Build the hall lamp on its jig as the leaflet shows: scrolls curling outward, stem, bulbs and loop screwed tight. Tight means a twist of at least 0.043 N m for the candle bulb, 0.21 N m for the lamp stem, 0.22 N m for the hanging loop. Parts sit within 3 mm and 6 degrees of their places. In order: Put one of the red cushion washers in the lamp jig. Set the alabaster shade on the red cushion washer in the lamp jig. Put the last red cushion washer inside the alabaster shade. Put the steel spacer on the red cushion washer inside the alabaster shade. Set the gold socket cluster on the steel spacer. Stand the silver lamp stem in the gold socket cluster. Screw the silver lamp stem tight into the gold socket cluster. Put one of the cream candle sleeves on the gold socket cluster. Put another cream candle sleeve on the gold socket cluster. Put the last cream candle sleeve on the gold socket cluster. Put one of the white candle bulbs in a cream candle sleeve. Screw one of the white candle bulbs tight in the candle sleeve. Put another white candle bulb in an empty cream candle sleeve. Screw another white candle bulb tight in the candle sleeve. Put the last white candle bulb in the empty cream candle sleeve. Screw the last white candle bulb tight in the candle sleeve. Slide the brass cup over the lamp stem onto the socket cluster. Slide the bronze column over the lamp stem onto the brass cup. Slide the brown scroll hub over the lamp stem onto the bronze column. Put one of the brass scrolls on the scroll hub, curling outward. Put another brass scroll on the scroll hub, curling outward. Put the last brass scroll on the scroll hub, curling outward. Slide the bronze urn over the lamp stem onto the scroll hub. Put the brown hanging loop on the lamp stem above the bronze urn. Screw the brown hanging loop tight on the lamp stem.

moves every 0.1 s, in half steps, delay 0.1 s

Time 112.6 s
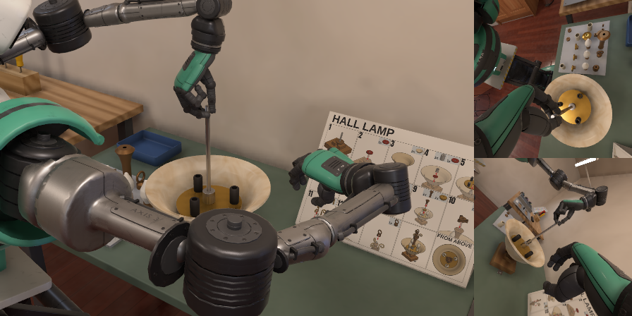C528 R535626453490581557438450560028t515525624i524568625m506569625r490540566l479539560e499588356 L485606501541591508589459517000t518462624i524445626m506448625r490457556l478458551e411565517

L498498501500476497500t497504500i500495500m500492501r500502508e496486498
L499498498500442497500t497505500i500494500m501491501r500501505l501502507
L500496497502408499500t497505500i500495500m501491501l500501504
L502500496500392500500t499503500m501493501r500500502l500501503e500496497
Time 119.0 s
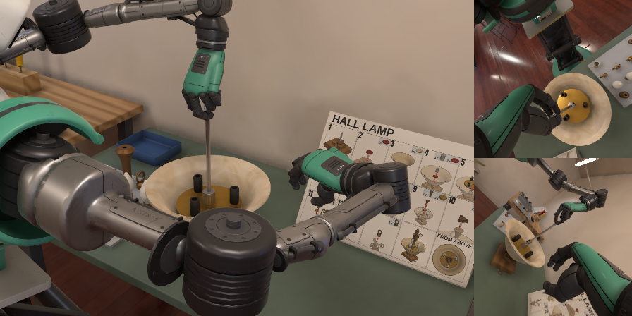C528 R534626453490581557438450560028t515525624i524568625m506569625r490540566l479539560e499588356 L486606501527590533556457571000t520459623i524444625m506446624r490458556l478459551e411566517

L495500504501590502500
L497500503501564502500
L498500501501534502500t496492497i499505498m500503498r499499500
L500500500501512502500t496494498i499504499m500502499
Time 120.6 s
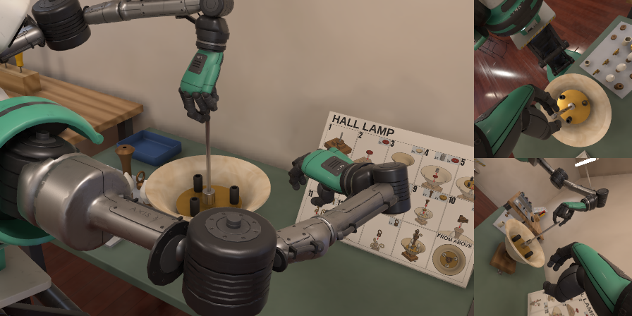C528 R534626453490581557438450560028t515525624i524568625m506569625r490540566l479539560e499588356 L486606501525591533556458571014t515468624i524438625m506439625r490460566l478461559e411564515

L504498499502390499500
L507498499499392498500
L506500501499392498500
L504500502500392500500e480486514
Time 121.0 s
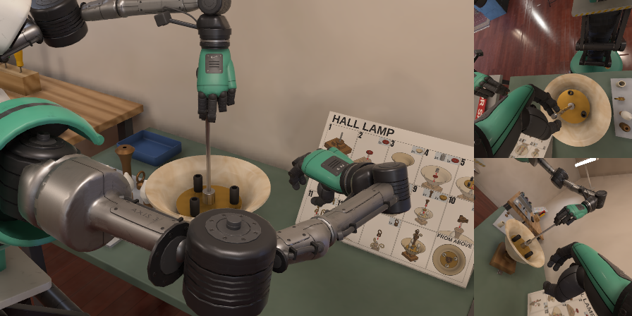C528 R534626453490581557438450560028t515525624i524568625m506569625r490540566l479539560e499588356 L486606501493591542487458590013t515467624i524439626m506439625r490460566l478461559e409562517

L504500505502392499500
L504500505502392499500e479476509
L504502505499392498500
L504500505499392498500e477470503
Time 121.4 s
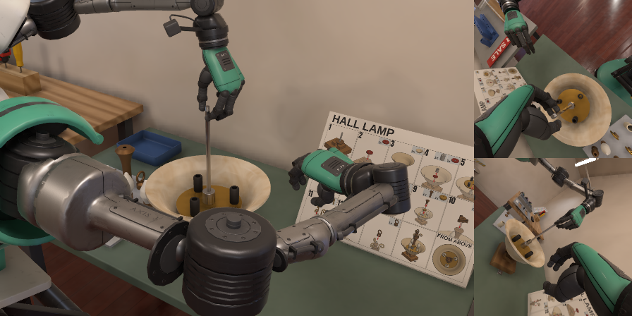C528 R534626453490581557438450560028t515525624i524568625m506569625r490540566l479539560e499588356 L486606501465590525427457553013t515467624i524439626m506439625r490460566l478461559e405559519

L502498506500390500500
L499498506500390500500e485464491
L498498504502392499500
L498498504502392499500
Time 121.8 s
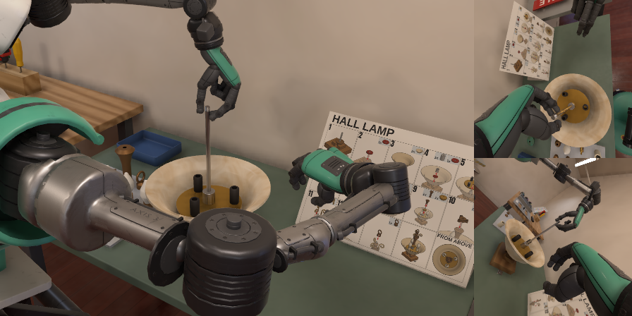C528 R534626453490581557438450560028t515525624i524568625m506569625r490540566l479539560e499588356 L486606501458590492411457483013t515467624i524439626m506439625r490460566l478461559e402552519

L497500505500392500500e495466478
L497500505500392500500
L495498504500392500500
L494498502500390500500
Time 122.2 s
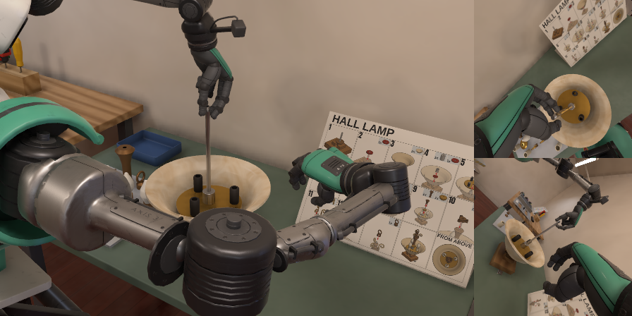C528 R534626453490581557438450560028t515525624i524568625m506569625r490540566l479539560e499588356 L486606501477591464450458424013t515467624i524439626m506439625r490460566l478461559e400545515

L493498501501394502500
L493498501501414502500
L494498499500436500500e508502494
L497500500500464500500
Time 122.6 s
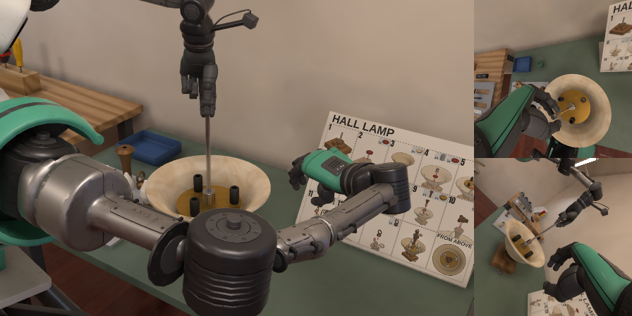C528 R534626453490581557438450560028t515525624i524568625m506569625r490540566l479539560e499588356 L486606501505591458510458410013t515467624i524439626m506439625r490460566l478461559e401542511

hold
hold
hold
L499498498500504500500t500497500i500504500m500503500
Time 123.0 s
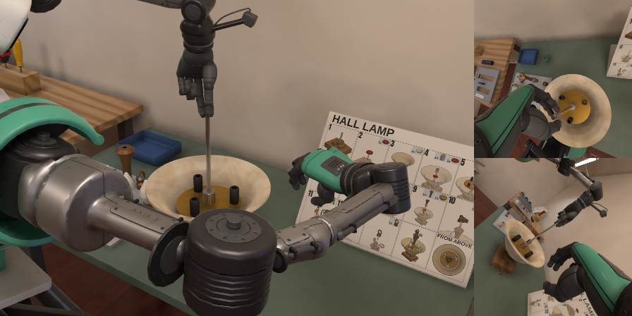C528 R534626454490581557438450560028t515525624i524568625m506569625r490540566l479539560e499588356 L486606501509591459520458411013t515467624i524439626m506439625r490460566l478461559e402543511

L500498497500508500500t500495500i500506500m500505500
L502498499500512500500i500506500m500505500
L502500499500514500500t500495500i500502499m500506500
L502500499500518500500t501498499i499504499m500502499
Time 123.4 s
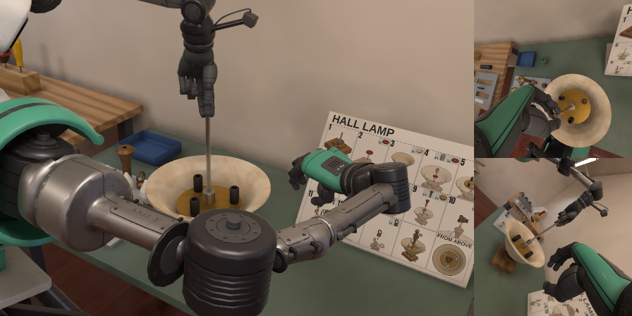C528 R534626454490581557438450560028t515525624i524568625m506569625r490540566l479539560e499588356 L486606501507591459514458410006t515464625i524443626m506443626r490460566l478461559e402543511

L502500499500524500500t501492497i499506498m500504497r500500498l501500499
L503500500500536500500t501488495i498508497m500505496r500500497l501500497
L503498500500552500500t501490496
L504498499499578498500t501490497r500500497
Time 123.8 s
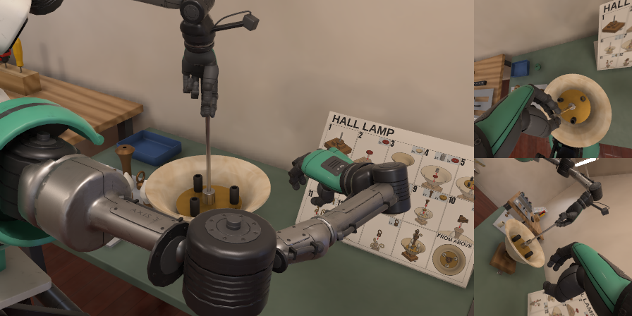C528 R534626453490581557438450560028t515525624i524568625m506569625r490540566l479539560e499588356 L486606501497591458494458409002t516462624i524445626m506444625r490460564l479460558e401544513

L506498498499600498500r500500497l500500498e493518523
L506498498500610500500l500500498
L505498496500612500500t500490497i498508498r500500497l500499498e502524519
L503498495500612500500t500489496m499504498l501499498
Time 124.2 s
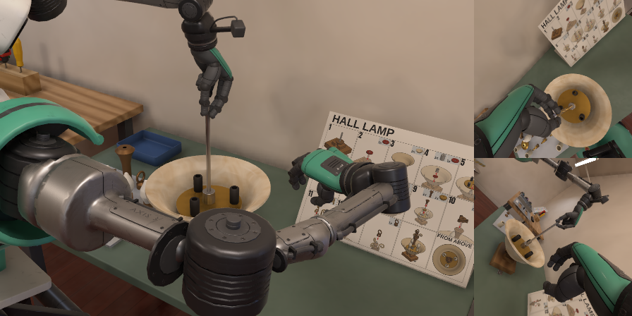C528 R534626454490581557438450560028t515525624i524568625m506569625r490540566l479539560e499588356 L486606501469591471435458437002t517462624i524444626m506445624r490460561l479460555e400549517

L502498493499612498500t499488496i498509497m499504498r500499497l500499498
L501500494499612498500t500487496m500505498l500499498e510532512
L499500493500612500500m500505498r500499498l500500498
L499500493500612500500t500486495i498509497r500499498l500499498
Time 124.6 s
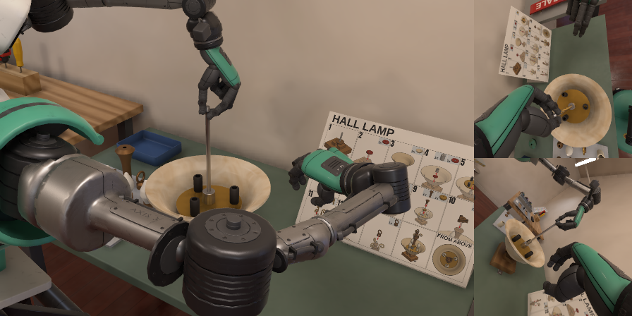C528 R534626453490581557438450560028t515525624i524568625m506569625r490540566l479539560e499588356 L486606501458591503409458506001t517461624i524445626m506446624r490459558l479459552e402555521

L498500494498612501500e520530496
L496500495498612501500r500499499
L496498495500612500500t499487495r499499499e521518488
L495498497500612500500
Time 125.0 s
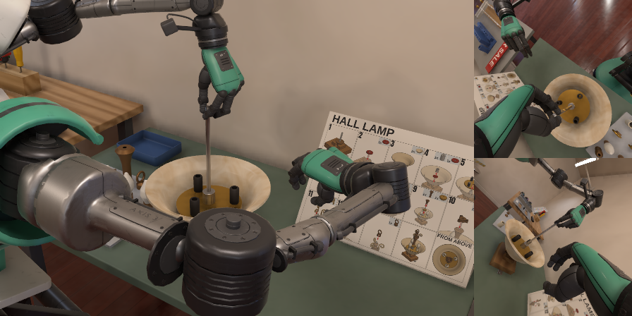C528 R534626453490581557438450560028t515525624i524568625m506569625r490540566l479539560e499588356 L486606501474591532443458571000t518461624i524445626m506447624r490458557l478458551e406562520

L495500497501612502500
L493500498501612502500e520508484
L493498498501612502500
L493498501501612502500
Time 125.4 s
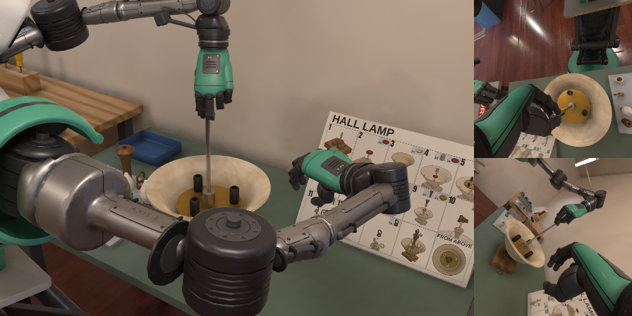C528 R534626454490581557438450560028t515525624i524568625m506569625r490540566l479539560e499588356 L486606501507591542513458590000t518460624i524445626m506447624r489458556l478458551e409565518

L494500502501612502500e507506492
L494500502501612502500
L494498502501608502500e500498497
L495498504501590502500
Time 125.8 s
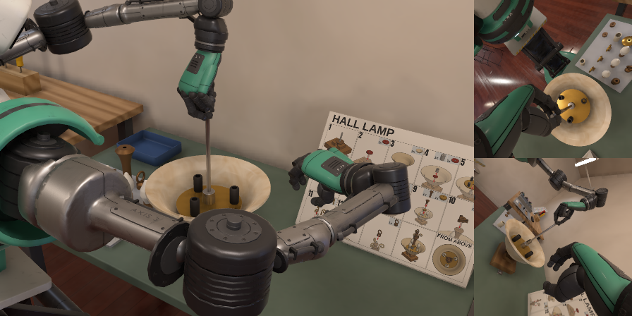C528 R534626453490581557438450560028t515525624i524568625m506569625r490540566l479539560e499588356 L486606501535591524575458551000t518460624i524446626m505447624r489458556l478458551e411566517

L497500503501566502500
L496500501500534500500
L497500500500512500500
hold
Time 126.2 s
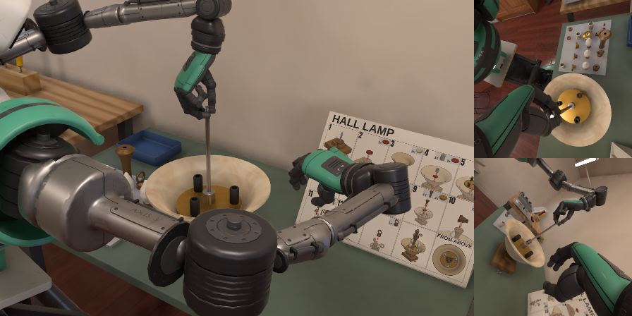C528 R535626453490581557438450560028t515525624i524568625m506569625r490540566l479539560e499588356 L486606501542591508589458518000t518460624i524446626m505448624r489458556l478458551e411566517

hold
L497498500502496499500r500499500e496490501
L497498500502492499500t498492497i499504498m500501499r500500502l500501501e499484498
L497498500500486500500t497501500i499498499m501495501r500502506l501501503e499486498
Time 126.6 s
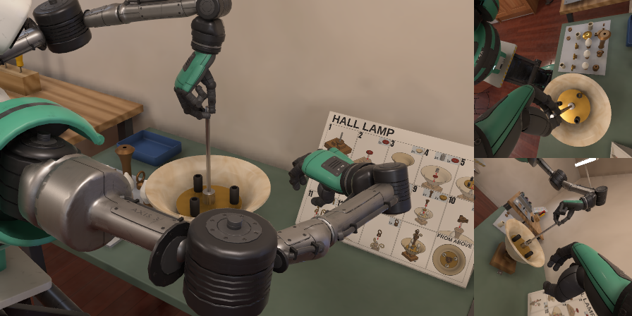C528 R535626453490581557438450560028t515525624i524568625m506569625r490540566l479539560e499588356 L486606501541591509589458518000t518460624i524446626m505448624r490457556l478458551e411566517

L497498497500476500500t497506500i500494499m501492501r500502505l501503506
Re499500498 L499498496500444500500t496507501i500494500m501492502r500501507l501502507e499490496
L502498496500410500500i500495500m501493501
L503498497500394500500r500500504
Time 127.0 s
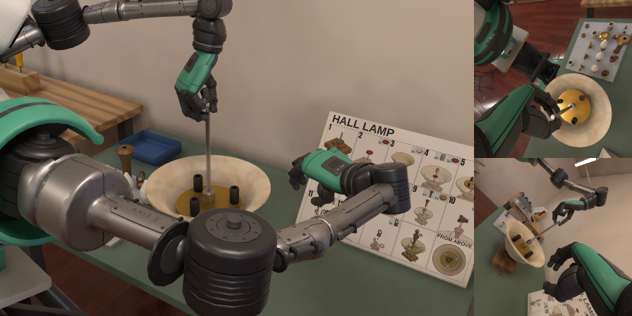C528 R534626453490581557438450560028t515525624i524568625m506569625r490540566l479539560e499588356 L485606501536591521579458544011t515466624i524440625m506440625r490460563l479461558e411563516

L505500496500392500500i500499500m500499500l500500501e494496502
L503500497502392499500t501500500i500501500m500501500l500500501
L503498497502392499500t501499500
L504498499499392498500
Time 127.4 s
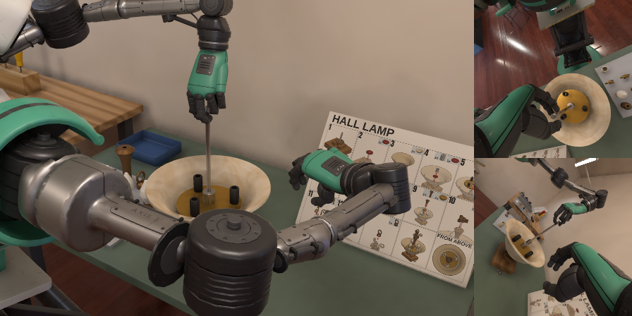C528 R534626453490581557438450560028t515525624i524568625m506569625r490540566l479539560e499588356 L486606501510590542523457587014t515468625i524439625m507439625r490460566l478461559e410563516

L506498501499392498500
L505500503499390498500e480482514
L503500503500390500500
L503498503500392500500
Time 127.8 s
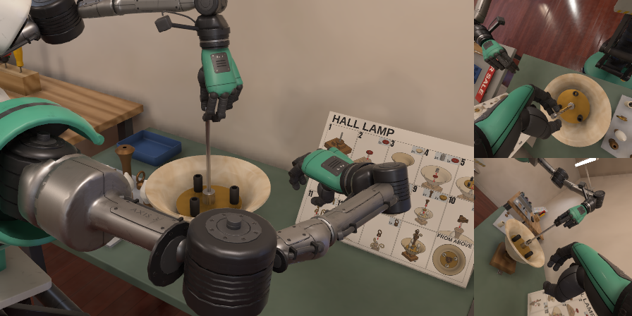C528 R534626454490581557438450560028t515525624i524568625m506569625r490540566l479539560e499588356 L486606501477591536453458577013t515467625i524439625m507439625r490460566l478461560e407561519

L504498505502392499500e481474505
L502500506502392499500
L501498504500392500500e480468498
L499500506500392500500
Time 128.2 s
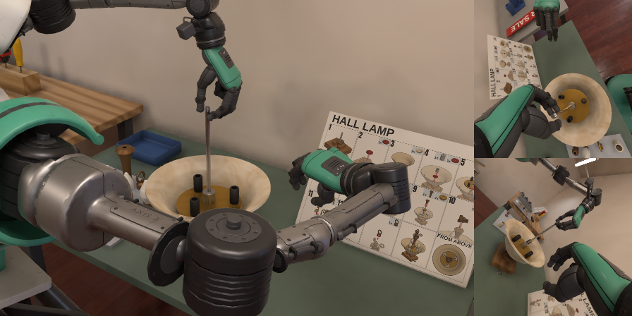C528 R534626453490581557438450560028t515525624i524568625m506569625r490540566l479539560e499588356 L486606501458590509412457520013t515467625i524439625m507439625r490460566l478461560e403556520

L498500507502390499500e483462488
L498500504502390499500
L498498504500392500500e495468478
L495498504500392500500
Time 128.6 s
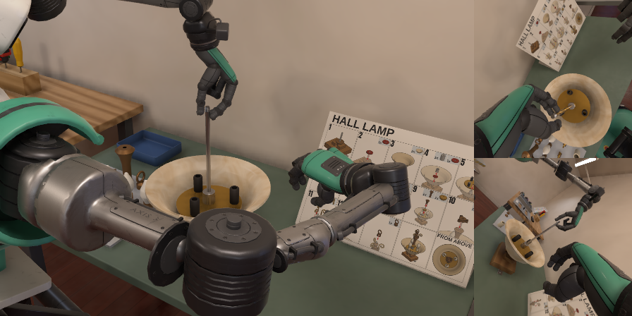C528 R534626453490581557438450560028t515525624i524568625m506569625r490540566l479539560e499588356 L486606501465591476425458450013t515467625i524439625m507439625r490460566l478461560e400549518

L494498502500392500500e502470470
L494500502500392500500
L496498501500394500500
L497498500501412502500e514500486
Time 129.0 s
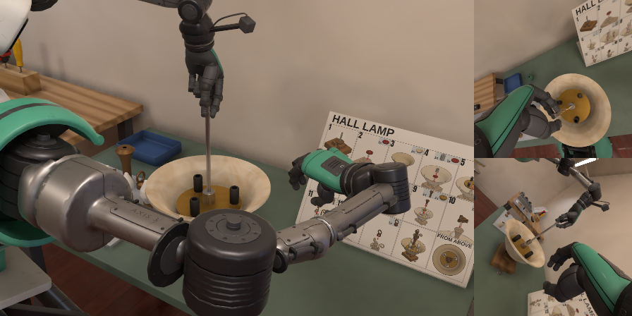C528 R534626453490581557438450560028t515525624i524568625m506569625r490540566l479539560e499588356 L486606501493590458483457411013t515467625i524439625m507439625r490460566l478461560e400543512

L498498501501436502500e512510498
L498502501500466500500
L498502501500488500500
hold
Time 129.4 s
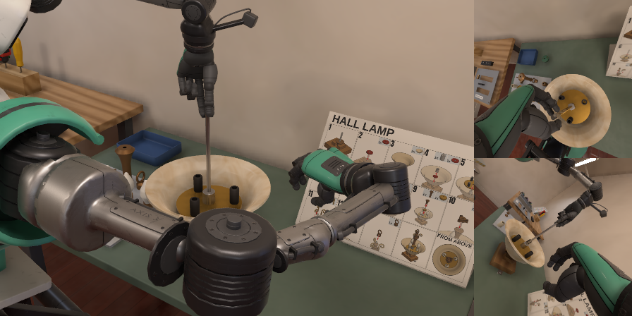C528 R534626453490581557438450560028t515525624i524568625m506569625r490540566l479539560e499588356 L486606501509591459519458411013t515467625i524439625m507439625r490460566l478461560e402543511

hold
L499498498500504500500t500496500i500502500m500503500
L499500498500508500500t500494500i500505500m500505500
L500500500500512500500m500505500
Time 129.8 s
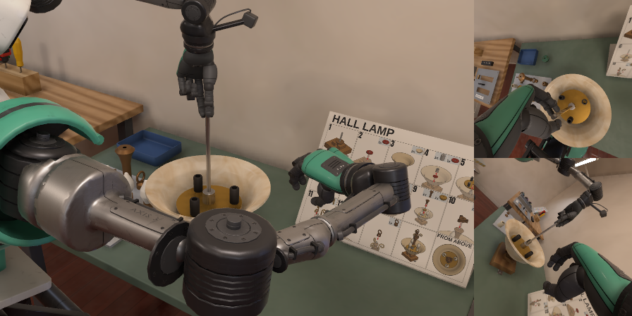C528 R534626453490581557438450560028t515525624i524568625m506569625r490540566l479539560e499588356 L486606501509591459518458411010t515465625i524440625m507440625r490460566l478461560e402543511

L502500499500514500500i500505500m500505500
L502500499500518500500i500501500m500501500
L502500499500524500500t500491497i499503499m499503498r500500499l500500499
L504500499500538500500t501485495i498505498m499506497r500500497l501500497
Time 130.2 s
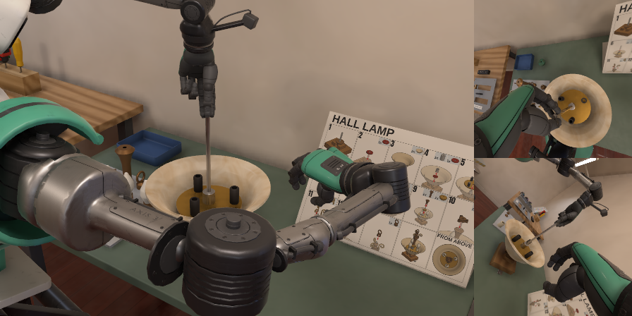C528 R534626454490581557438450560028t515525624i524568625m506569625r490540566l479539560e499588356 L486606501503591458507458409006t515464625i524443626m507443626r490460566l478461560e402544512

L504500499500554500500t501482493i498508497m499508496
L504500499499578498500t501486495i498507497m500506497r500500497l501499497e492512519
L504500499497598500500t501486495m500506497r500500497l501499497
L504500499500608500500
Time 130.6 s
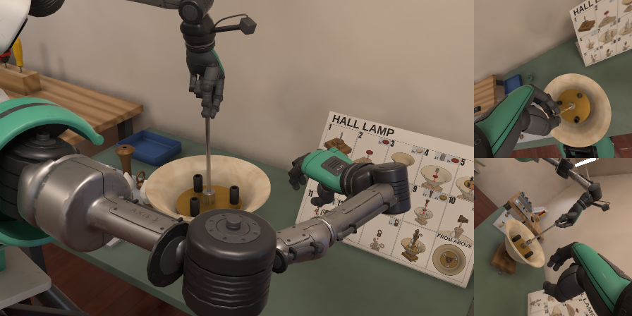C528 R534626453490581557438450560028t515525624i524568625m506569625r490540566l479539560e499588356 L486606501484591461465458416001t517460624i524444625m506445625r490460563l479460556e401546515

L505500496500612500500t499490496i499505498m500504498r500500497l500500498e499526521
L505498496499612498500t499489496r500499497l500500498
L503498495497612500500t499488496i499506498m500504498l500500498
L502498496499612498500t499489496r500499497l500499498e512530511
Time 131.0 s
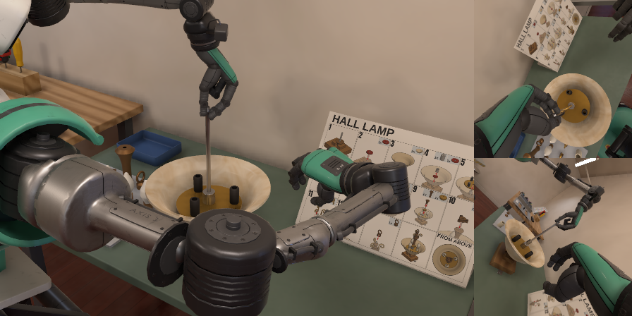C528 R534626453490581557438450560028t515525624i524568625m506569625r490540566l479539560e499588356 L486606501460591486415457469001t517460624i524443625m506445625r490459559l479460553e401552519

L501500494500612500500t499488496
L501500494500612500500t499486495i498507498m500505498r500499498l500499499
L501500494498612501500m500505497l500499499e519528495
L498500494498612501500r500499499
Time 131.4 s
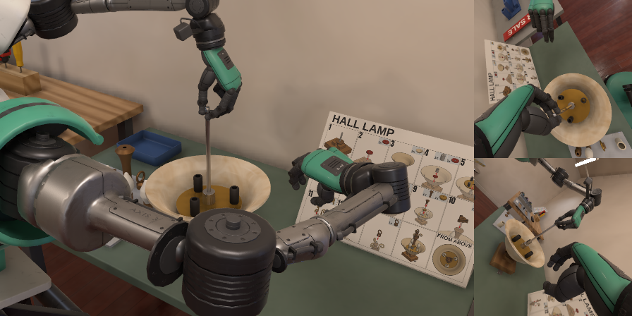C528 R534626453490581557438450560028t515525624i524568625m506569625r490540566l479539560e499588356 L486606501462591520419458541000t518460624i524444625m506446624r490458557l478459552e404559521

L495500494500612500500t498486494r500499499
L496500495500612500500e522520490
L496500495500612503500
L495498497500612503500e519508482
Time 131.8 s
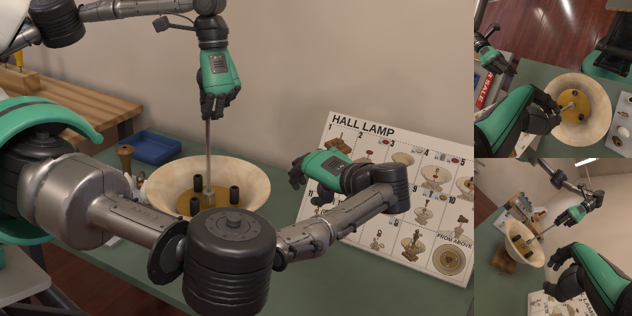C528 R534626454490581557438450560028t515525624i524568625m506569625r490540566l479539560e499588356 L486606501489591541476458587000t519459624i523443626m505447624r490457556l478458551e407564520

L495498497501612502500
L493498498501612502500
L494498499501612502500e510502490
L494498499501612502500
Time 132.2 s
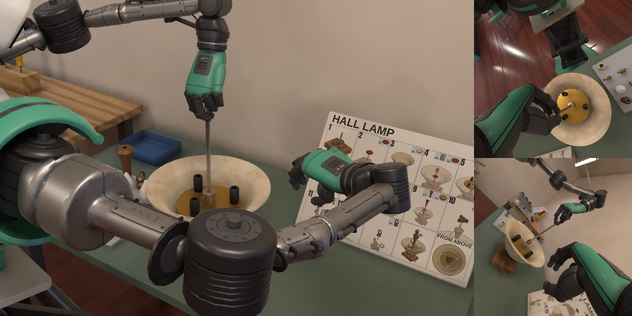C528 R534626454490581557438450560028t515525624i524568625m506569625r490540566l479539560e499588356 L486606501523591536548458577000t519459623i523443626m505447624r490457556l478458551e410566517

L496498501501610502500
L496498501501590502500e503496497
L496498501501566502500
L497498500501536502500
